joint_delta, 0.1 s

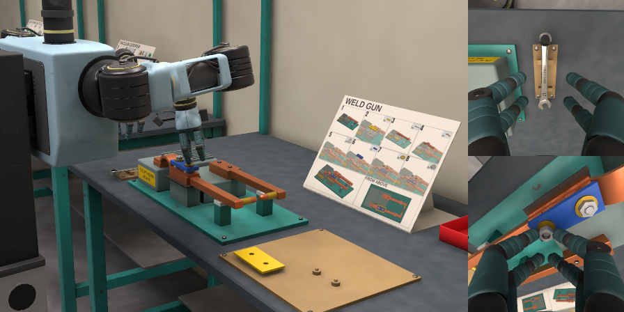R joints 95 -1 -102 83 -92 84 -147, 443 69 134, 14 -10 -98, 62 78 1, 14, tips 19 -15 130, 19 15 131, -19 10 129, -19 -10 129. L joints 107 79 -116 101 -91 79 106, 449 425 130, 3 3 -100, 11 99 3, 49, tips 19 33 131, 19 -32 131, -19 -32 131, -19 33 131. Torso joints 765. Base. Camera -524 -1290 611, 60 75 -27, 78 -63 1

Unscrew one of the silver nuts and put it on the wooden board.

R500501499501500500500486t500506498i500488496m500495498r500505498 L500500500500500500500501t500500500i500500500m500500500r500500500
